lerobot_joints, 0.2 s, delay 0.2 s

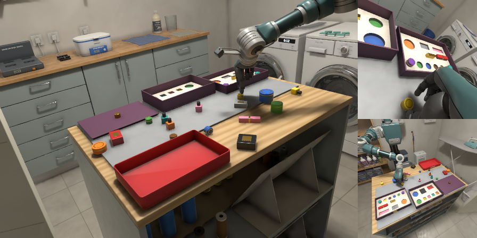R joints 89 21 -110 90 -129 80 -69, 611 -43 55, 0 -1 -100, 85 -53 1, 16, tips 15 25 125, 15 68 126, 6 44 74, -10 41 66, -22 39 59. Torso joints 726. Base. Camera -143 637 449, 79 -42 -45, -51 -85 -10
{"j1.pos": 88.9, "j2.pos": 21.2, "j3.pos": -110.1, "j4.pos": 89.7, "j5.pos": -128.5, "j6.pos": 80.3, "j7.pos": -69.3, "grip.pos": 17, "thumb_x.pos": 14.9, "thumb_y.pos": 24.6, "thumb_z.pos": 124.5, "index_x.pos": 14.8, "index_y.pos": 68.4, "index_z.pos": 125.6, "middle_x.pos": 6.4, "middle_y.pos": 43.7, "middle_z.pos": 73.7, "ring_x.pos": -10.2, "ring_y.pos": 40.5, "ring_z.pos": 65.8, "little_x.pos": -21.6, "little_y.pos": 38.9, "little_z.pos": 59.5, "t1.pos": 725.9, "forward.pos": 0.0, "left.pos": 0.0, "turn_left.pos": 0.0}

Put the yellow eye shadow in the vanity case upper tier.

{"j1.pos": 88.3, "j2.pos": 20.8, "j3.pos": -110.3, "j4.pos": 89.0, "j5.pos": -128.9, "j6.pos": 79.8, "j7.pos": -69.2, "grip.pos": 21, "thumb_x.pos": 14.9, "thumb_y.pos": 22.6, "thumb_z.pos": 124.5, "index_x.pos": 14.8, "index_y.pos": 71.4, "index_z.pos": 125.6, "middle_x.pos": 6.3, "middle_y.pos": 43.9, "middle_z.pos": 74.0, "ring_x.pos": -10.3, "ring_y.pos": 39.9, "ring_z.pos": 65.5, "little_x.pos": -21.3, "little_y.pos": 38.9, "little_z.pos": 59.5, "t1.pos": 725.9, "forward.pos": 0.0, "left.pos": 0.0, "turn_left.pos": 0.0}
